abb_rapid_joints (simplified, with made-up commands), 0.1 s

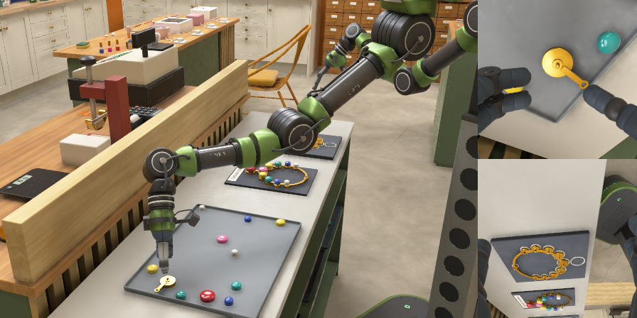R joints 9 40 75 35 -90 152, 700 -229 994, -14 22 -97, -84 -54 0, 126, tips 0 -75 146, 12 74 147, -12 74 147. L joints 74 49 41 -39 -80 -102, 197 886 880, 0 0 -100, -86 51 0, 44, tips 0 31 130, 12 -30 131, -12 -30 131. Torso joints 616. Base. Camera -712 1380 1608, 72 -57 -41, -62 -79 0
T_ROB_R: MoveAbsJ [9.4,40.4,75.2,35.3,-90.5,151.7], v10, fine, tool0;
T_ROB_R: g_MoveTo 126.1;
T_ROB_R: Set_thumb [0.0,-74.9,145.6];
T_ROB_R: Set_index [11.5,73.6,146.7];
T_ROB_R: Set_middle [-11.5,73.6,146.7];
T_ROB_L: MoveAbsJ [74.4,49.0,41.3,-38.8,-80.3,-101.8], v10, fine, tool0;
T_ROB_L: g_MoveTo 44.0;
T_ROB_L: Set_thumb [0.0,31.1,129.6];
T_ROB_L: Set_index [11.5,-30.1,130.9];
T_ROB_L: Set_middle [-11.5,-29.9,130.7];
Set_torso [616.0];
Set_base [0.0,0.0,0.0];

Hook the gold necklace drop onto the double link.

T_ROB_R: MoveAbsJ [9.3,41.6,76.6,35.4,-92.7,153.2], v60, fine, tool0;
T_ROB_L: MoveAbsJ [74.5,48.8,42.0,-38.7,-80.7,-102.1], v150, fine, tool0;
T_ROB_L: g_MoveTo 44.3;
T_ROB_L: Set_thumb [0.0,30.8,129.6];
T_ROB_L: Set_index [11.5,-29.7,130.9];
T_ROB_L: Set_middle [-11.5,-29.3,130.7];
Set_torso [595.7];
Set_base [0.1,0.0,0.0];
